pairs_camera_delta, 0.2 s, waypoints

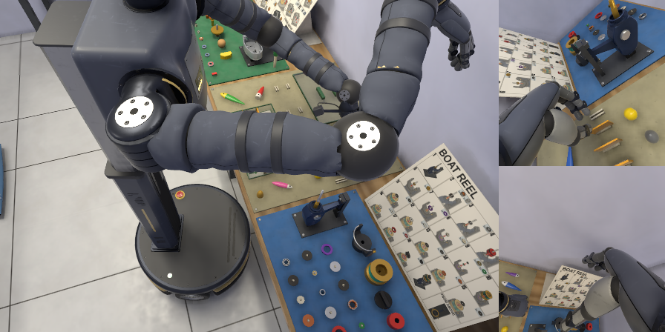R 358 -222 690, -3 53 85, 100 2 2, 96, tips 15 -12 123, 21 106 124, 4 106 125, -13 107 122, -28 104 102. L 302 -22 1093, -3 53 85, -31 -81 50, 12, tips 15 -33 125, 24 -61 125, 6 -60 125, -10 -40 66, -22 -40 59. Base. Camera 1764, 3 -53 -85

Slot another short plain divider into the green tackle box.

R: position x=+0 y=+0 z=+0 | L: position x=+0 y=+7 z=+13 grip=+1 thumb thumb_x=+0 thumb_y=-1 thumb_z=+0 index index_x=+0 index_y=+0 index_z=+0 middle middle_x=+0 middle_y=+0 middle_z=+0 ring ring_x=+0 ring_y=+0 ring_z=+0 little little_x=+0 little_y=+0 little_z=-1 | base forward=+0 left=+0 turn_left=+0.0
